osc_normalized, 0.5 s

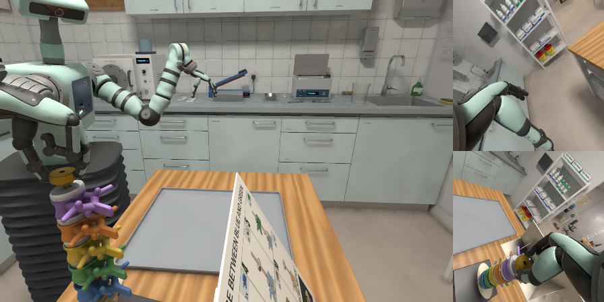R 270 -667 1164, 0 0 -100, 100 7 0, 14, tips 13 20 104, 13 57 105, 5 38 53. L 535 167 1108, 0 0 -100, -100 0 0, 81, tips 13 10 103, 18 -89 104, 3 -90 105. Base. Camera 417 -988 1305, 17 91 -37, 98 -19 -1

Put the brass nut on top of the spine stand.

[0.002, 0.001, -0.013, 0.000, 0.000, 0.000, 0.65, -0.007, -0.097, 0.018, -0.010, 0.093, 0.024, 0.000, 0.000, 0.013, 0.000, 0.000, 0.000, 0.000, 0.000, 0.000, -1.00, 0.000, 0.000, 0.000, 0.000, 0.000, 0.000, 0.000, 0.000, 0.000, 0.000, 0.000, 0.000]
